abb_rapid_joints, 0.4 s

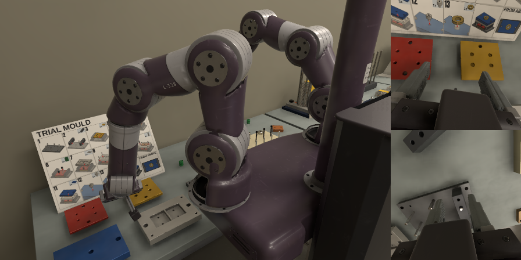R joints -10 34 29 95 -1 23 18, 438 -126 113, 0 -1 -100, -13 -99 1, 46. L joints 36 -1 96 71 123 36 -163, 422 315 96, 70 -10 -71, -14 -99 0, 94. Torso joints 833. Base. Camera -285 451 644, 77 -47 -44, -54 -84 -5
T_ROB_R: MoveAbsJ [-9.6,33.6,28.7,94.7,-1.1,22.8,18.0], vmax, fine, tool0;
T_ROB_R: g_MoveTo 45.5;
T_ROB_L: MoveAbsJ [35.8,-1.4,96.2,70.6,122.7,35.8,-162.8], vmax, fine, tool0;
T_ROB_L: g_MoveTo 94.0;
Set_torso [833.5];
Set_base [0.0,0.0,0.0];

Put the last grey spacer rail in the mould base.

T_ROB_R: MoveAbsJ [-9.0,38.6,25.8,87.9,-1.0,27.7,32.7], vmax, fine, tool0;
T_ROB_L: MoveAbsJ [35.8,-1.4,96.2,70.7,122.7,35.8,-162.8], vmax, fine, tool0;
Set_base [0.2,0.0,0.0];
